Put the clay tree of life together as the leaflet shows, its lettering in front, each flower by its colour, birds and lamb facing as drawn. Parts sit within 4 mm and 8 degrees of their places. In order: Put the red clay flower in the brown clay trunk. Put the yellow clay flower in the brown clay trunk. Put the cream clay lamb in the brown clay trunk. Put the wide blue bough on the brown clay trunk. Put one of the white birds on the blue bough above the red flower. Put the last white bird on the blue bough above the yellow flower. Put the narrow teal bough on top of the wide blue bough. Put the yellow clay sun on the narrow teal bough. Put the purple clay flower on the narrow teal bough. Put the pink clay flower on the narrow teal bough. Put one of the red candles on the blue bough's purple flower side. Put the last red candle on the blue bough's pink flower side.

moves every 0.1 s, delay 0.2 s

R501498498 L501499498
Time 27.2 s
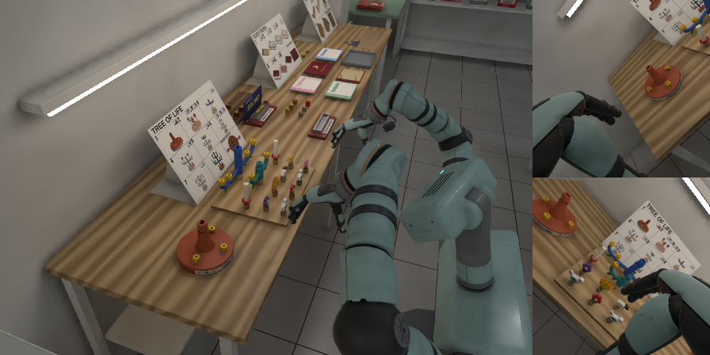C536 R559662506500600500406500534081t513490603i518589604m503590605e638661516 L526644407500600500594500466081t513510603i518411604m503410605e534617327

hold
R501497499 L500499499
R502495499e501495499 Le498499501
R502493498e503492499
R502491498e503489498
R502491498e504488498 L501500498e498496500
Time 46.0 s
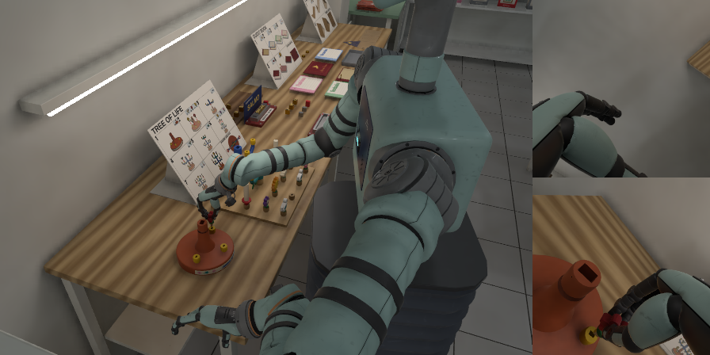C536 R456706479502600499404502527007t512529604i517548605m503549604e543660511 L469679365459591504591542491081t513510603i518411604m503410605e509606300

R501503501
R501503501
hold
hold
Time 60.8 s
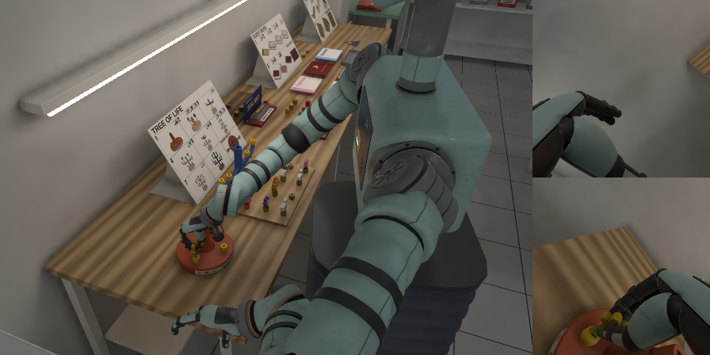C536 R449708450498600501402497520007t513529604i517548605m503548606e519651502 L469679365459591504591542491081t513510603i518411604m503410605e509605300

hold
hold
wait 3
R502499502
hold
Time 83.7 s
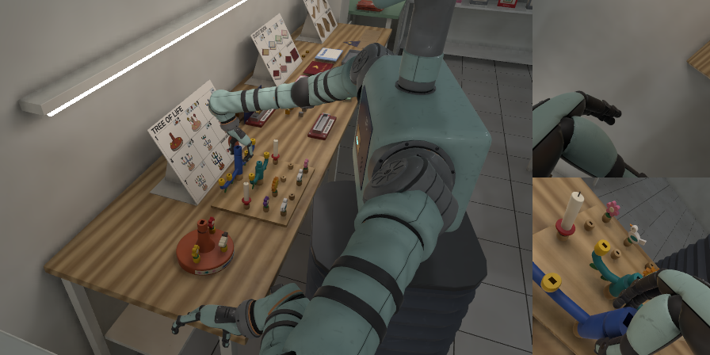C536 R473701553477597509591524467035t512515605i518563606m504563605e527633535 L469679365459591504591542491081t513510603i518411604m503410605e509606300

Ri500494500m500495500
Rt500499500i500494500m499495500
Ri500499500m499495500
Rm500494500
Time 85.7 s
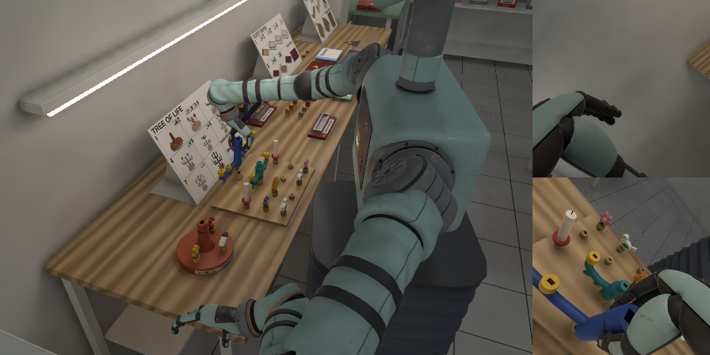C536 R473692553477597509591524467022t512520604i519555606m503553605e529629539 L469679365459591504591542491081t513510603i518411604m503410605e509606300

R497489480500499500500
R494485470
R492481462500499499500
R492479457
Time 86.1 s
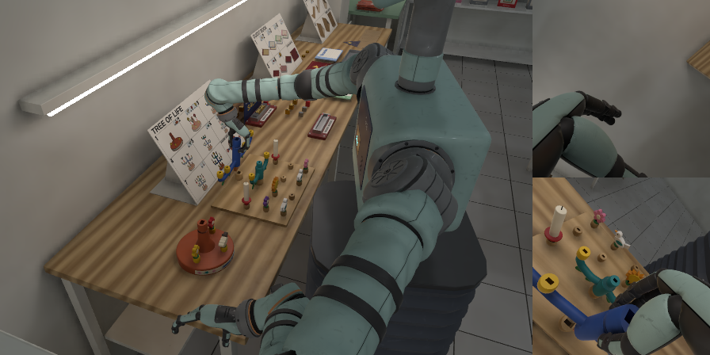C536 R472689547477597509591525468022t512519604i519555606m503553605e530629540 L469679365459591504591542491081t513510603i518411604m503410605e509606300

R491479455499500498500
R491479455
R491478454499499498500
R491480454
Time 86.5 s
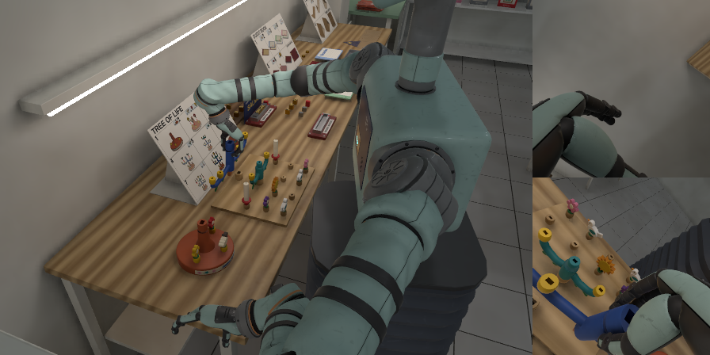C536 R468681528479597509592523468022t512519604i519555606m503553605e526625540 L469679365459591504591542491081t513510603i518411604m503410605e509606300

R491481454499499499500
R490483453499499499500
R489485453499498498500e474497479
R489487452
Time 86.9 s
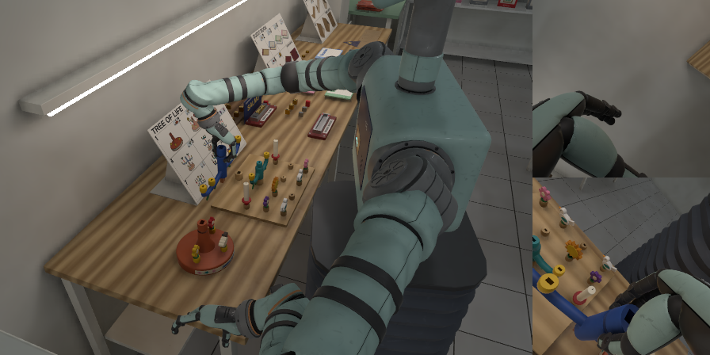C536 R464673508480598508593521470022t512519604i519555606m503553605e517621536 L469679365459591504591542491081t513510603i518411604m503410605e509606300

R489488452499498499500
R489490453500497499500
R489493453500497500500
R490497456499498500500
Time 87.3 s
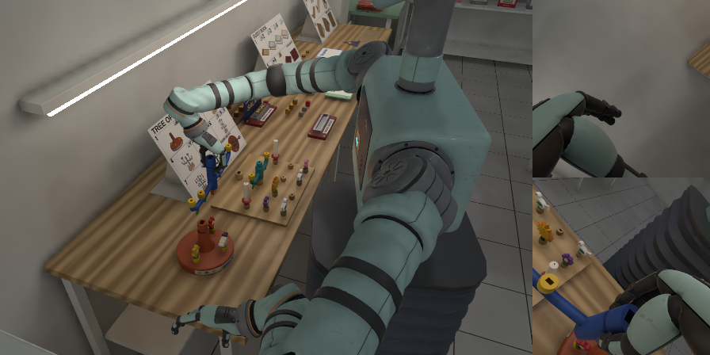C536 R459668487483598507594519473022t512519604i519555606m503553605e506619526 L469679365459591504591542491081t513510603i518411604m503410605e510606300

R492501462499498499500
R494503471
R497503480
R500501490
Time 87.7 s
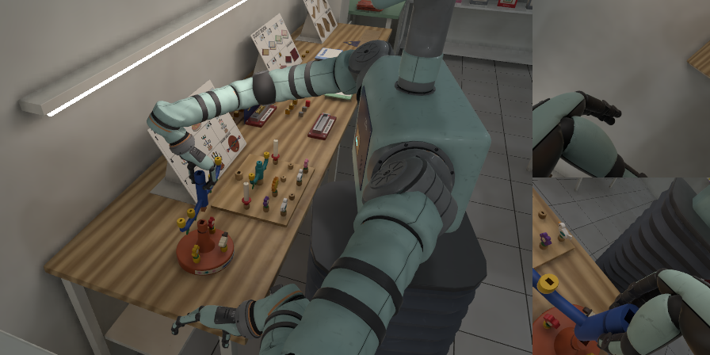C536 R454668468484599506596517476022t512519604i519555606m503553605e497618512 L469679365459591504591542491081t513510603i518411604m503410605e510606300

hold
hold
hold
R501498501500499500500
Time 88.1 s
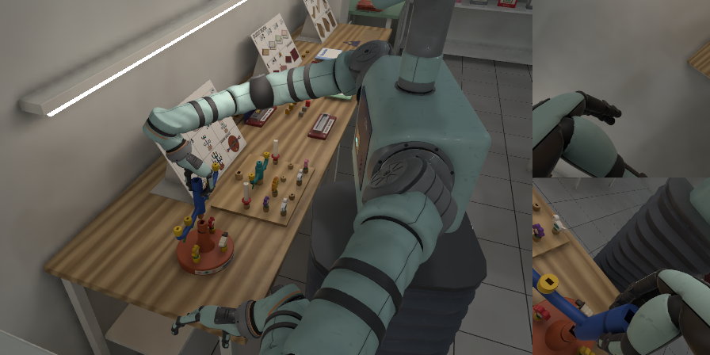C536 R453669464484598506596517476022t512519604i519555606m503553605e495619507 L469679365459591504591542491081t513510603i518411604m503410605e510606300

hold
R501501500
R502505501499501500500
R502507502498502500500
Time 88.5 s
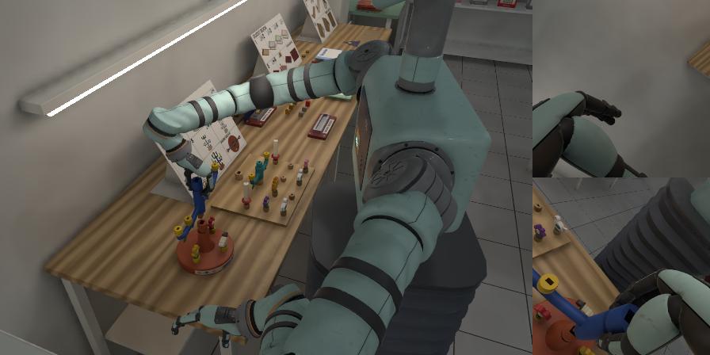C536 R453669464484598506596517477022t512519604i519555606m503553605e495619507 L469679365459591504591542491081t513510603i518411604m503410605e510606300

R502506502498502500500e504510498
R502504501
R501504500t503519495
R501503500
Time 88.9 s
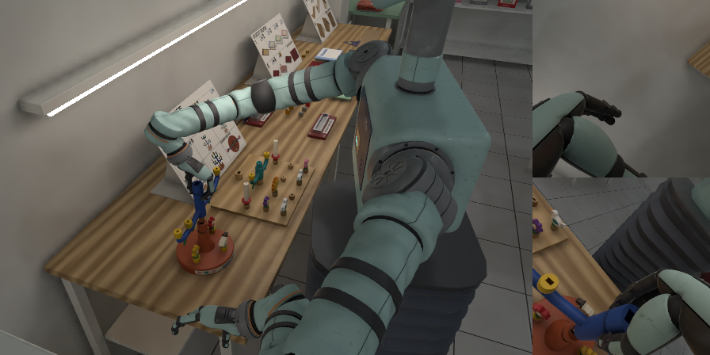C536 R454673465484599504595516474022t512519604i519555606m503553605e496622507 L469679365459591504591542491081t513510603i518411604m503410605e510606300

R502502500
R501501500
R501500501
hold
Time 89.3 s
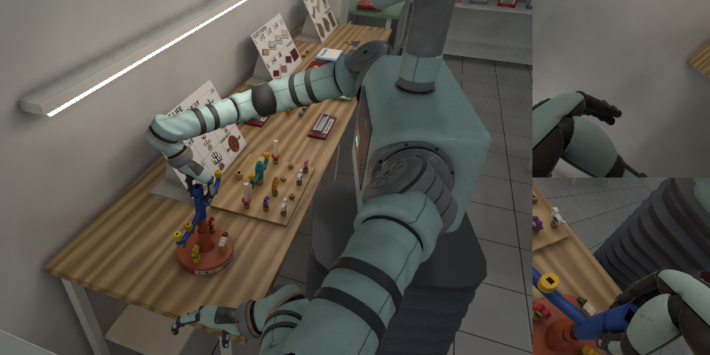C536 R454675464484599504595516474022t513519604i519555606m503553605e497624506 L469679365459591504591542491081t513510603i518411604m503410605e510606300

hold
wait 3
R502498502
Ri498484494
hold
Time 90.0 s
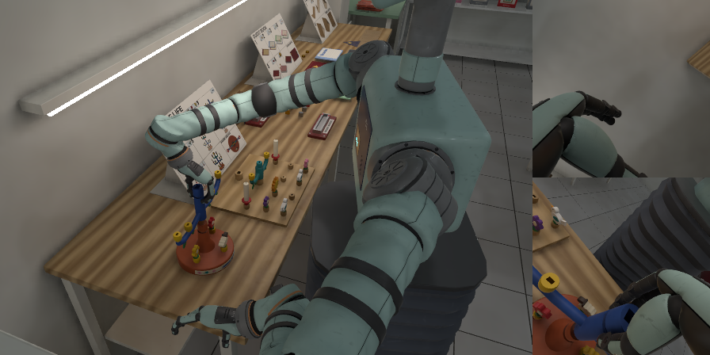C536 R454675464484599504595516474022t513519604i519555606m503553605e497624506 L469679365459591504591542491081t513510603i518411604m503410605e510606300

hold
R501501500
R501504500
R502506501
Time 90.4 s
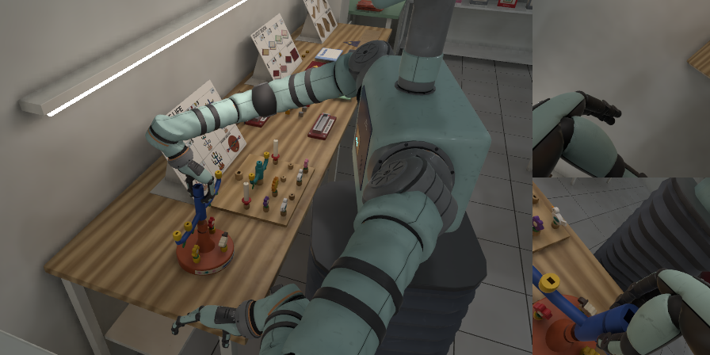C536 R454675465484599504595516474022t513519604i518555606m503553605e497624506 L469679365459591504591542491081t513510603i518411604m503410605e510606300

R502507501
R501506500
R501504500
R502501501
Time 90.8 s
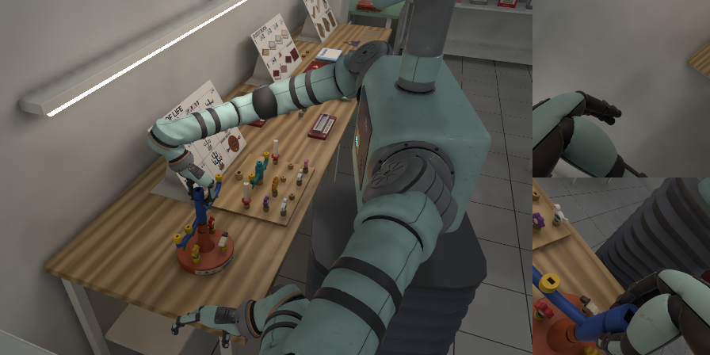C536 R454678465484599504595516474022t513519604i518555606m503553605e498626505 L469679365459591504591542491081t513510603i518411604m503410605e510606300

R502499501
hold
hold
R501499501t501510498i499492498m500497499
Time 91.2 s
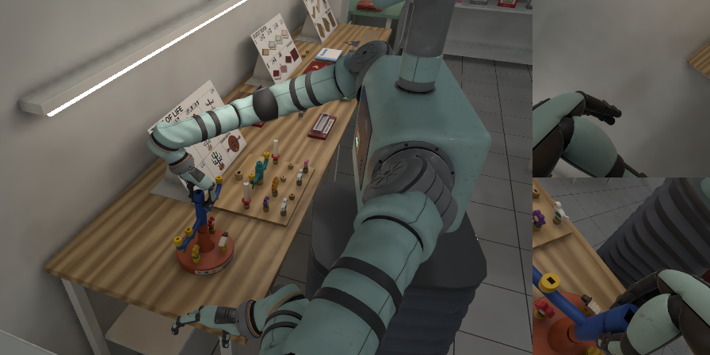C536 R454680465484599504595516474022t513519604i518555606m503553605e498627504 L469679365459591504591542491081t513510603i518411604m503410605e510606300

Rt501500500i500499500m500499500
Rt500499500i500501500m500501500
Rt500499500i500502500m500502500
Rt500499500i500502500m500503500
Rt500498500i500502500m500503500
Rt500493500i500509500m500510500
Rt500494500i500509499m500510500
Rt500497500i500506499
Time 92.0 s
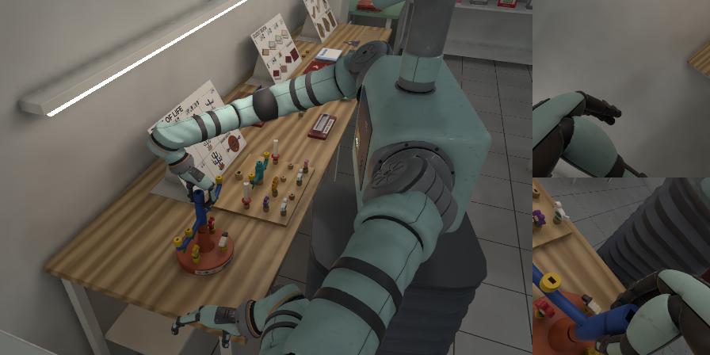C536 R454680465484599504595516474029t513516605i518559606m503557605e498627504 L469679365459591504591542491081t513510603i518411604m503410605e510606300

hold
Rt500501500
hold
R501495501
R501489501
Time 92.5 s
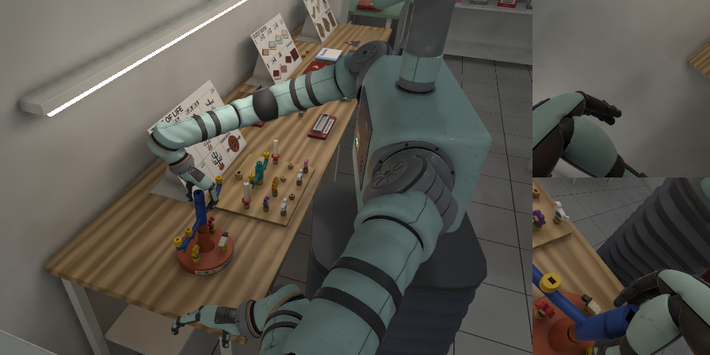C536 R454680465484599504595516474042t513512605i518566605m503566605e498627504 L469679365459591504591542491081t513510603i518411604m503410605e510606300

R501482501
R502474500
R508475505
R518483513499501498500
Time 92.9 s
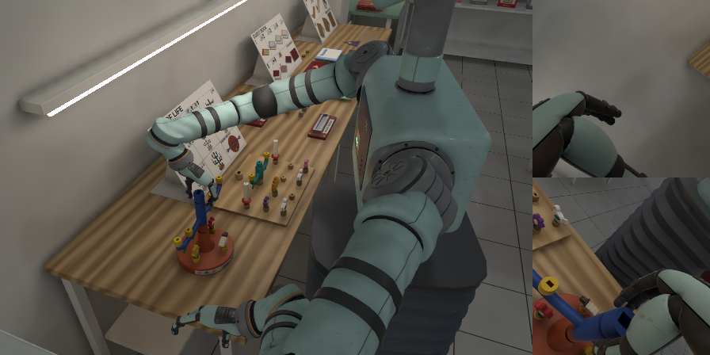C536 R454676465484599504595517474041t513512605i518566605m503566605e497625506 L469679365459591504591542491081t513510603i518411604m503410605e510606300

R529491521499501497500
R538495527499501497500
R542499530499502496500
R543504531499502496500
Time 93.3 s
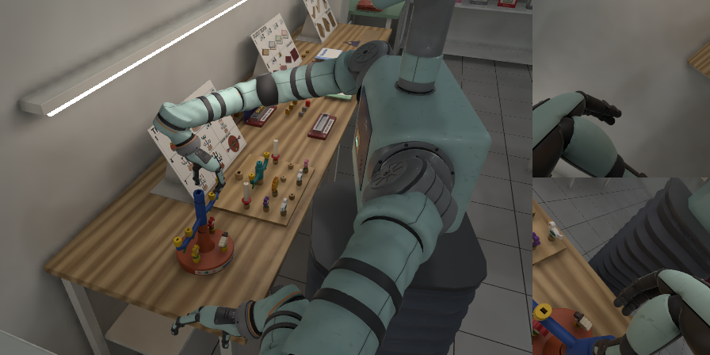C536 R461668470485599504595515473041t513512605i518566605m503566605e500620516 L469679364459591504591542491081t513510603i518411604m503410605e510606300

R543510530499502496500e535509531
R542515528498502495500
R540520526499502495500
R539523525499501496500
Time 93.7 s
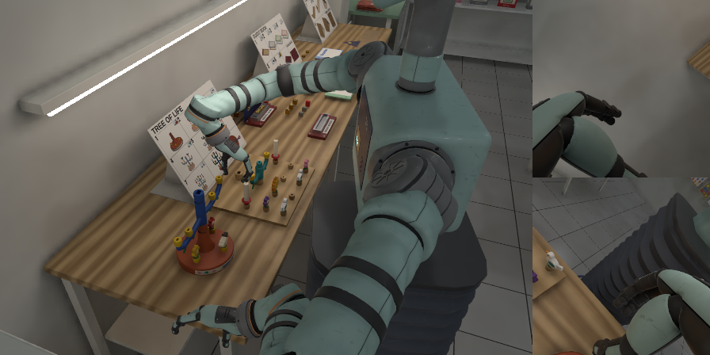C536 R479670483489599503595511471041t513512605i518566605m503566605e514622533 L469679365459591504591542491081t513510603i518411604m503410605e510606300

R538526524499501496500
R537528524499501496500
R535527522499501497500e537513508
R532524520500501498500e535512505
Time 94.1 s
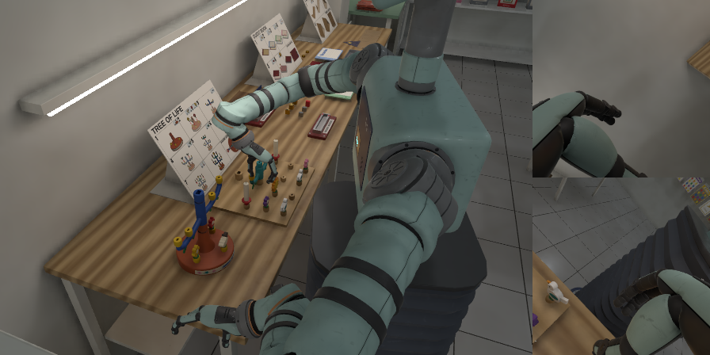C536 R496680494495600501595505468041t513512605i518566605m503566605e531627542 L469679365459591504591542491081t513510603i518411604m503410605e510606300

R527519516500501498500
R520514512
R513509507
hold
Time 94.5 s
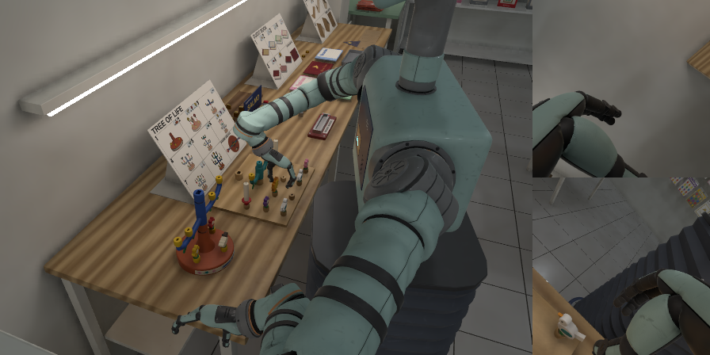C536 R509691503499600500594501467041t513512605i518566605m503566605e546631545 L469679365459591504590542491081t513510603i518411604m503410605e509605300

hold
R500499500
hold
R501504500t500505500i499495500m500495500
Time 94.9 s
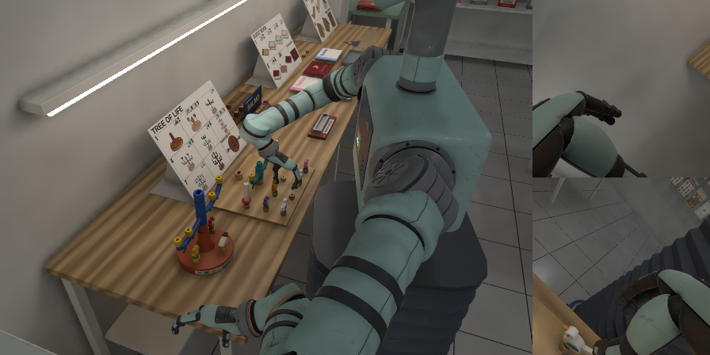C536 R512694505499600500594500467041t513512605i518566605m503566605e549632545 L469679365459591504591542491081t513510603i518411604m503410605e509606300

R501513500
R501523500500501500500t500505500m500495500
R501531500t500501500i500499500m500499500
R501532499500500500500t500506499i500496500m500498500
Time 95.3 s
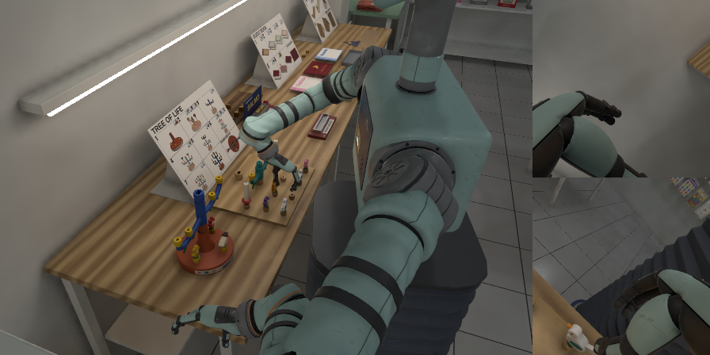C536 R512697505500600500594500467035t513515605i518563605m503563605e549634544 L469679365459591504591542491081t513510603i518411604m503410605e509606300

R501528499t500502500i500498500
R501522500t500504499i500498499m500498499
R501515500t500510498i500494499m501495499
R501508499t499500500i500500501m501500500e503508493
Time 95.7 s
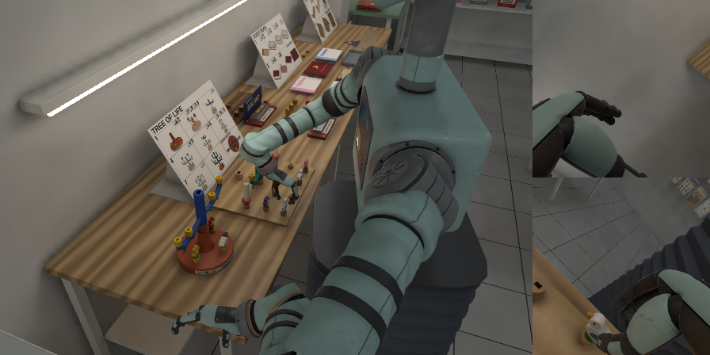C536 R512711505501600499594499466027t513520604i517559605m503560605e550642538 L469679365459591504591542491081t513510603i518411604m503410605e509606300

Rm500501501
hold
hold
Rt500504501i500493500m500495500
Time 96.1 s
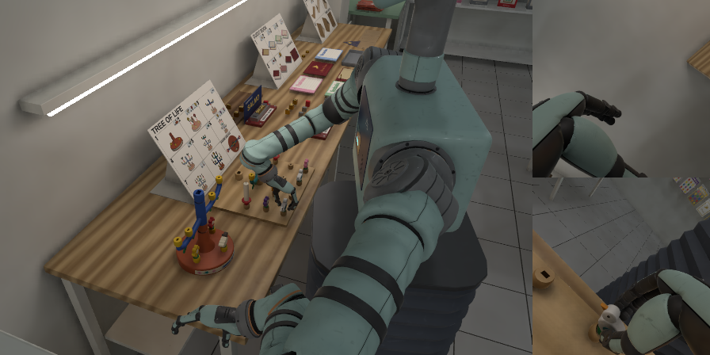C536 R512716505500600500594500466023t513522604i517558606m504558605e551646535 L469679365459591504591542491081t513510603i518411604m503410605e509606300

Rt500505500
Rt500505500i500492500m500494500
Rt500506500i500493500m500494500
Ri500493500m500494500
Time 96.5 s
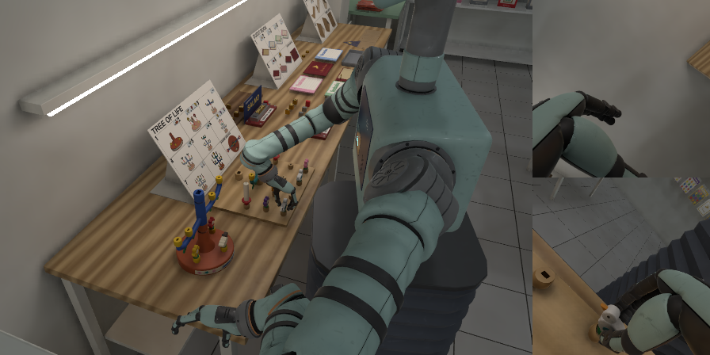C536 R512716505500600500594500466017t512524605i517553606m503555606e551646535 L469679365459591504591542491081t513510603i518411604m503410605e509606300

Rt501500500m500494500
R501499500i500498499m500494500
Rt501508498i500493498m500499499
Rt501515496i500491497m500499498
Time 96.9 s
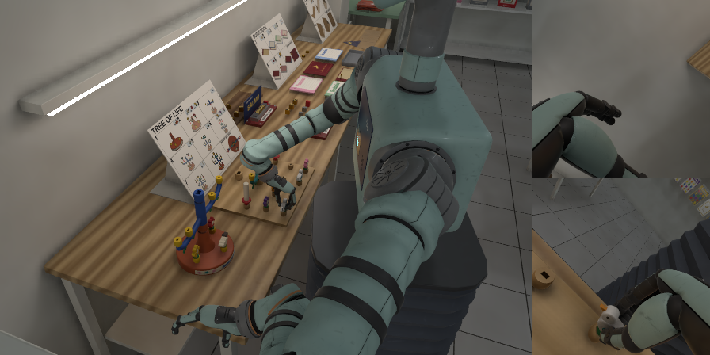C536 R512716505500600500594500466011t513524605i518548607m503549606e551646535 L469679365459591504591542491081t513510603i518411604m503410605e509606300

Rt501519494i499489496m500498498
R500498500m500496498
R501495500i499488495
R501491500t502516495
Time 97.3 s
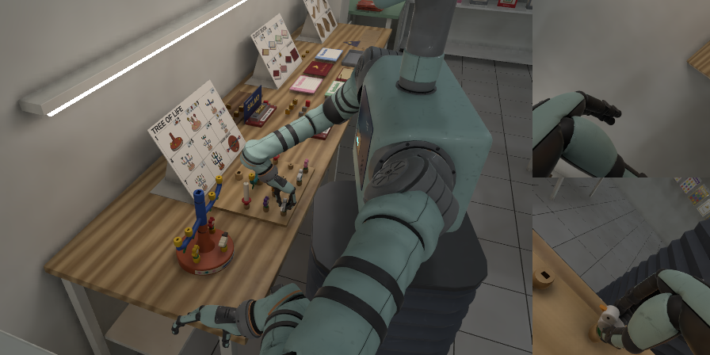C536 R512716505500600500594500466009t512527605i518548606m503549606e551646535 L469679365459591504591542491081t513510603i518411604m503410605e509606300

R501488500
R501487500
R501486500
R501489499
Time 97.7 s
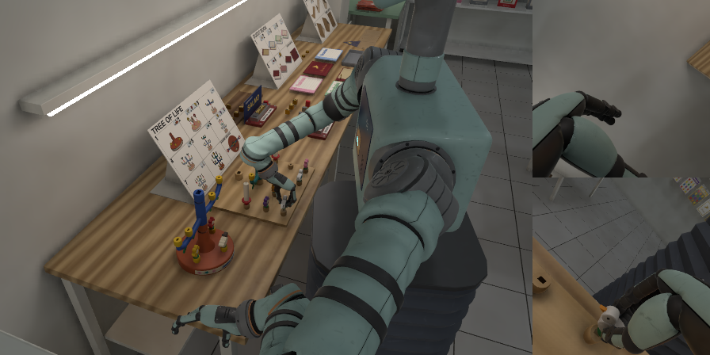C536 R512712505500600500594500466009t512526605i519547606m503549606e551644537 L469679365459591504591542491081t513510603i518411604m503410605e509606300

hold
hold
hold
hold
hold
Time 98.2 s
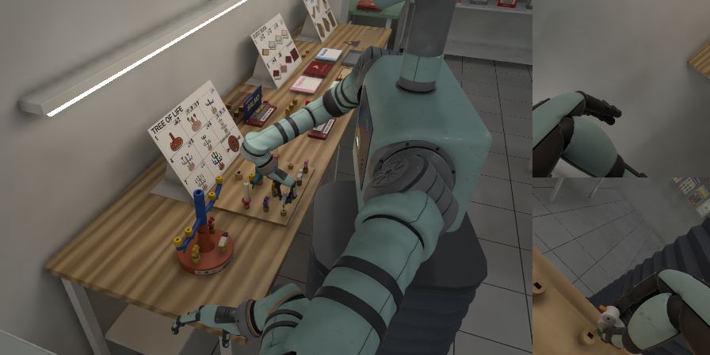C536 R512709505500600500594500466009t512526605i519547606m503549606e551642539 L469679365459591504591542491081t513510603i518411604m503410605e509606300

R500499500
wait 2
Rt503516495m501495498
R501498499
R500497499500501500500
R498492499500504500500
R496487499500508500500
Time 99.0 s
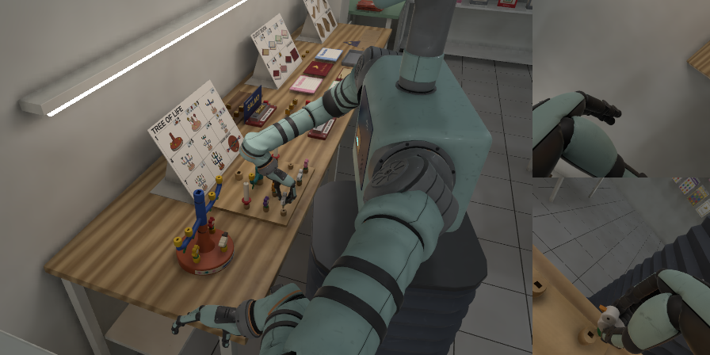C536 R512709505500600500594500466009t512526605i519547606m504549606e550642539 L469679365459591504591542491081t513510603i518411604m503410605e509606300

R493481497500512500500
R491476497500516499500
R490473496500518499500
R489473496500518499500
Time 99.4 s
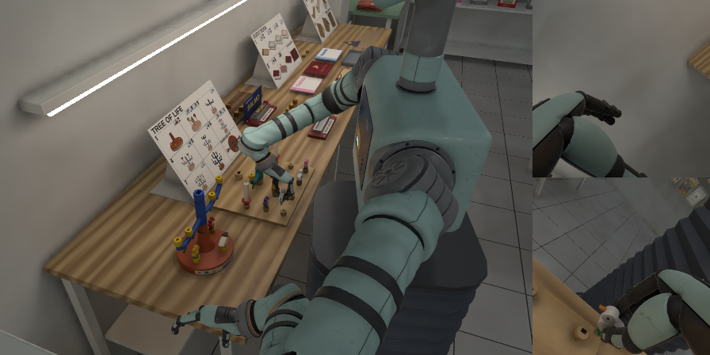C536 R510704504500600500589500455009t512526605i519547606m504549606e550639541 L469679365459591504591542491081t513510603i518411604m503410605e509606300

R489473496499518499500t504516495
R489474496499519498500e501491506
R489475496499519498500
R490475496499519498500
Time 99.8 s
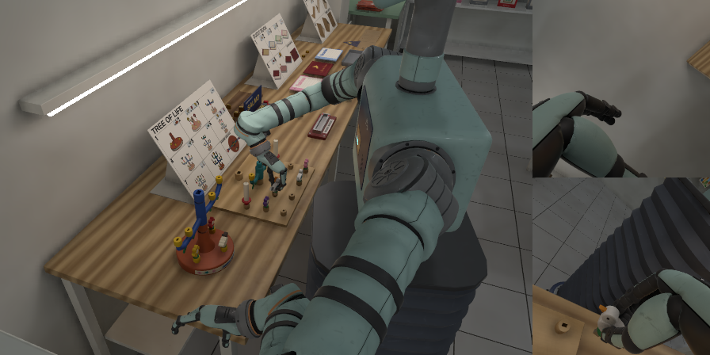C536 R505693503502600500574499432009t512526605i519547606m504549606e549633545 L469679365459591504591542491081t513510603i518411604m503410605e509606300

R490475496500519498500
R490477495500518498500
R490478495500518499500
R490479495500519499500
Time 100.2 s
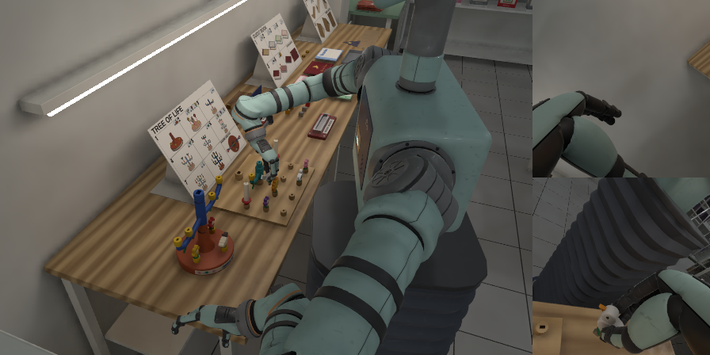C536 R500682501505600499551497414009t513526605i519547606m504549605e549628547 L469679365459591504591542491081t513510603i518411604m503410605e509606300

R490480496500519498500
R490481495500518498500
R491482495500518499500
R491484495501519499500
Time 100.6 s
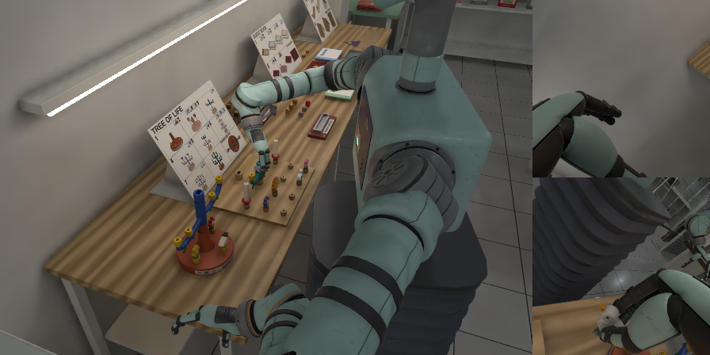C536 R495673499507600498524496403009t513526605i519547606m504549605e549624549 L469679365459591504591542491081t513510603i518411604m503410605e509606300

R491486494501519499500
R491488494501518499500e503499501
R491489494501518499500
R491490494501518500500
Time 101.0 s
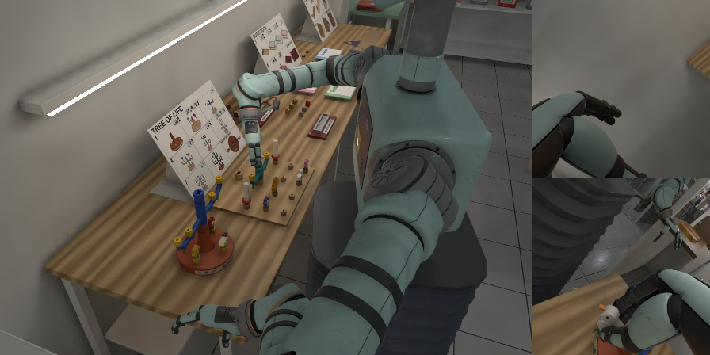C536 R490667496508600497495498400009t513526605i519547606m504549605e550621551 L469679365459591504591542491081t513510603i518411604m503410605e509606300

R491492494501519500500
R491493494501519500500
R490493494501518501500
R490494495502518501500
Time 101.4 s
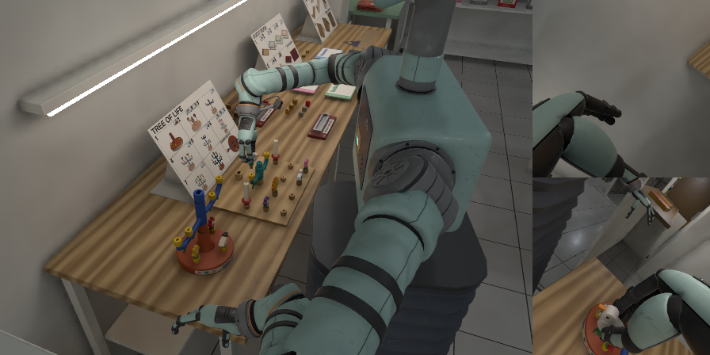C536 R486663494509600497467500405009t513526605i519547606m504549605e551620551 L469679365459591504591542491081t513510603i518411604m503410605e509606300

R490496495502519501500
R490497495501519501500
R490498495501518501500
R489499495502518501500e495508496
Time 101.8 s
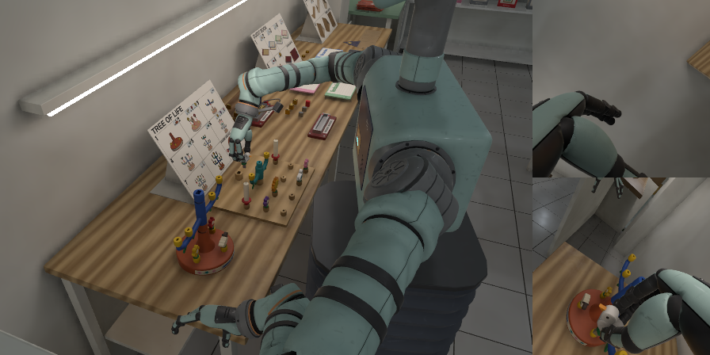C536 R481661491507600497442502419009t513526605i519547606m504549605e550619552 L469679365459591504591542491081t513510603i518411604m503410605e509606300

R489500495502519501500
R489501495501519501500
R490502495501519502500
R490503495501519502500
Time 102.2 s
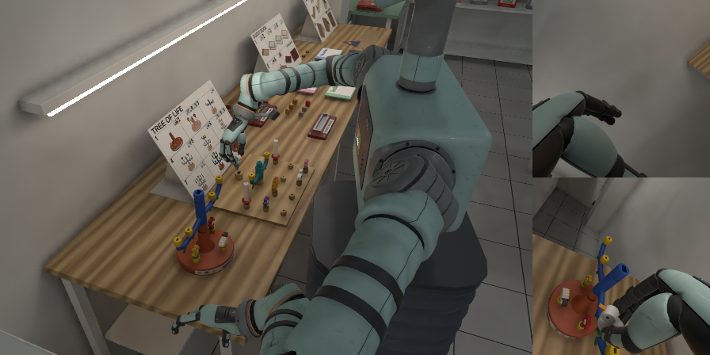C536 R475662489506600498421503439009t513526605i519547606m504549605e548622550 L469679365459591504591542491081t513510603i518411604m503410605e509605300

R490504496502518501500
R490504496502518501500
R489505496501519502500
R489506496501519502500
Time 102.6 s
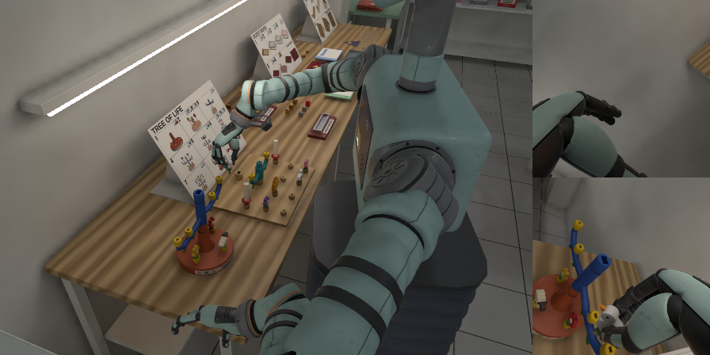C536 R470664487504600498407503463009t513526605i519547606m504549605e544627547 L469679365459591504591542491081t513510603i518411604m503410605e509605300

R490508496501519501500
R491508496501518501500
R490508496501518501500
R490509496500519501500
